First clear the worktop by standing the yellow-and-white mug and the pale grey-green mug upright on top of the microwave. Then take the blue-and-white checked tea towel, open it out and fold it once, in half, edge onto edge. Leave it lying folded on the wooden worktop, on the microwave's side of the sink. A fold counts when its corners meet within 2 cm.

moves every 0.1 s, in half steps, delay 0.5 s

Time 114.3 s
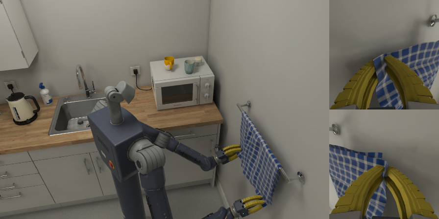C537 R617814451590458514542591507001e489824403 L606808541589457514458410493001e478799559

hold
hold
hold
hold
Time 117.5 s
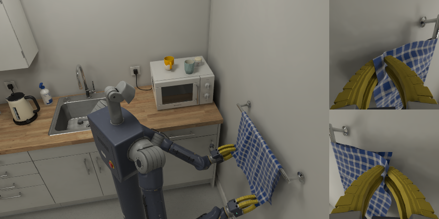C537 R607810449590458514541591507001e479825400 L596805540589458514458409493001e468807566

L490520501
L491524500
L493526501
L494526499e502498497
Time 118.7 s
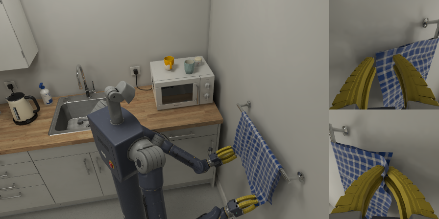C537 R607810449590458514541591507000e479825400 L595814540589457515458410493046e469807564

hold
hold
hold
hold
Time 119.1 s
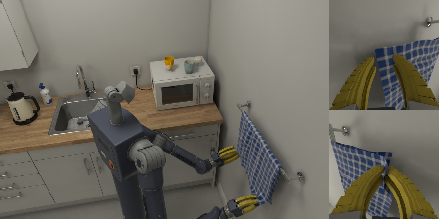C537 R607810449590458514541591507000e479825400 L599814541589457515458410494046e472805560

hold
hold
hold
hold
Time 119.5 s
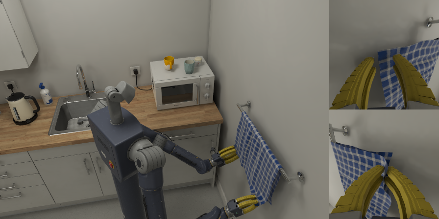C537 R607810449590458514541591507000e479825400 L599814541589457515458410494046e473804560

hold
hold
hold
hold
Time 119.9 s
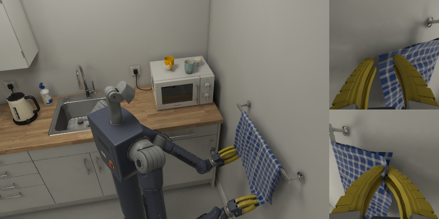C537 R607810449590458514541591507000e479825400 L599814541589457515458409494046e473804560

L502494504
L502486508
L501480510502500501500
L501476507
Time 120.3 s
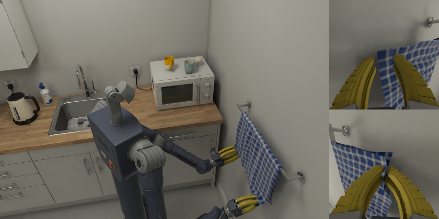C537 R607810449590458514541591507000e479825400 L599814541589457515458409494046e473804560

L502474504
L501478503
L499488502
hold
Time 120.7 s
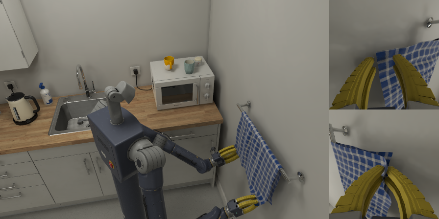C537 R607810449590458514541591507000e479825400 L599813542589458515458409493046e472804561

hold
L501500498500500500460
L501500498500500500460
L502500501500500500460
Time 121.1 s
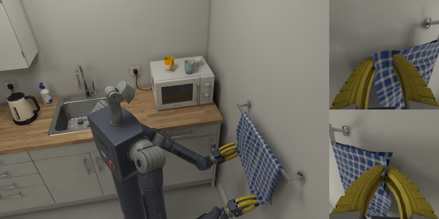C537 R607810449590458514541591507000e479825400 L600808543590458514459409493046e471805565

hold
L500500500
L500500500500500500460
L500500500500500500469
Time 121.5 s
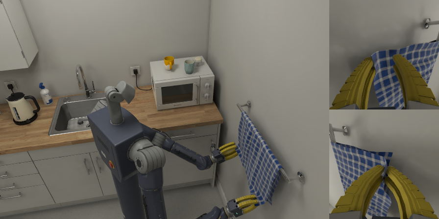C537 R607810449590458514541591507000e479825400 L600807543590458514458409493046e471805565

hold
hold
hold
hold
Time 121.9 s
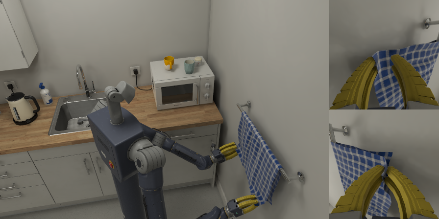C537 R607810449590458514541591507000e479825400 L600807543590458514458409493031e471805565

L503504499
L504510500
L504514500
L506514501
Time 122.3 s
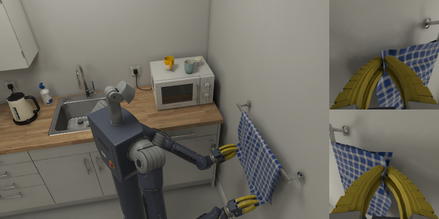C537 R607810449590458514542591507000e479825400 L600807543590458514458409493001e471805565

L506514501
L508514502
L506512501
L503508499
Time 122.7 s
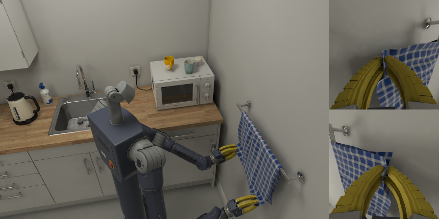C537 R607810449590458514541591507000e479825400 L600808543590458514458409493000e472804564

L497502498
L488498498
L471492495e472518533
L455486495
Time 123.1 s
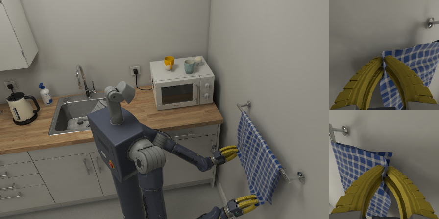C537 R607810449590458514541591507000e479825400 L602811543589458514458409493001e474803561

L455484495
L466486495
L481492496
hold
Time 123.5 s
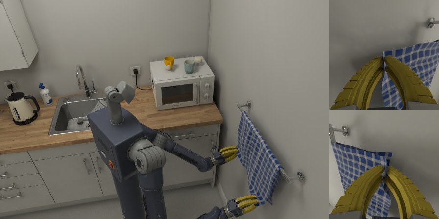C537 R607810449590458514541591507000e479825400 L601812543590458514458409493001e473804561

hold
hold
hold
hold
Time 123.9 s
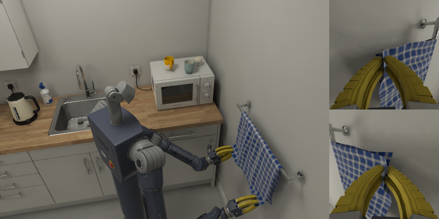C537 R607810449590458514541591507000e479825400 L593809541590458514459409493001e465809568

hold
hold
hold
hold
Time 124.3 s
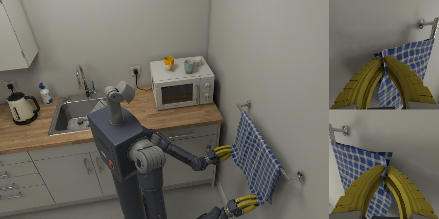C537 R607810449590458514541591507000e479825400 L592809541590458514459409493001e464810569

hold
hold
hold
hold
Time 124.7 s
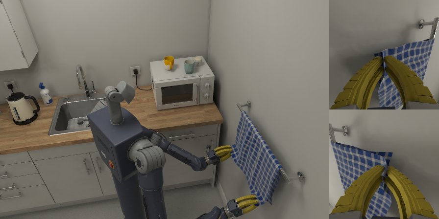C537 R607810449590458514541591507000e479825400 L592809541590458514458409493001e464810569

hold
hold
hold
hold
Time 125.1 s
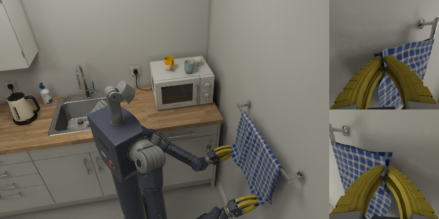C537 R607810449590458514541591507000e479825400 L592809541590458514458409493001e464810569

hold
hold
hold
hold
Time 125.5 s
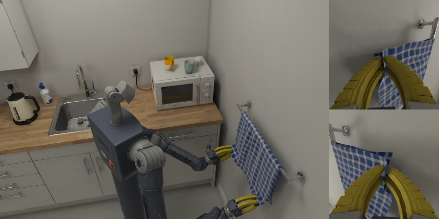C537 R607810449590458514541591507000e479825400 L592809541590458514458409493001e464810569

hold
hold
hold
hold
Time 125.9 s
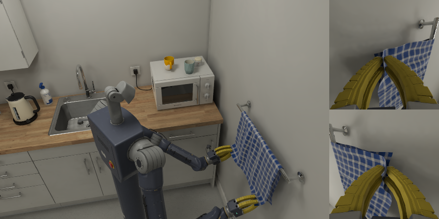C537 R607810449590458514541591507000e479825400 L592809541590458514458409493001e464810569

hold
hold
hold
hold
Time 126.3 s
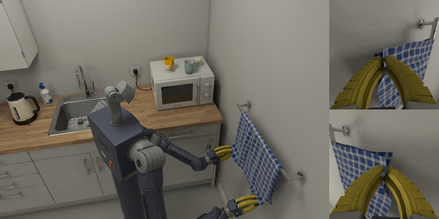C537 R607810449590458514541591507000e479825400 L592809541590458514458409493001e464810569

hold
hold
hold
hold
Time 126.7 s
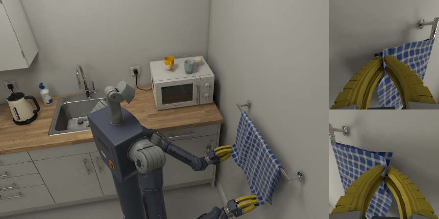C537 R607810449590458514541591507000e479825400 L592809541590458514458409493001e464810569

hold
hold
hold
hold
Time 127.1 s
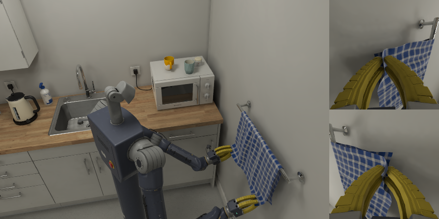C537 R607810449590458514541591507000e479825400 L592809541590458514458409493001e464810569

hold
hold
hold
hold
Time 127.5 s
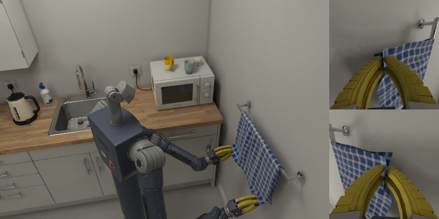C537 R607810449590458514541591507000e479825400 L592809541590458514458409493001e464810569

hold
hold
hold
hold
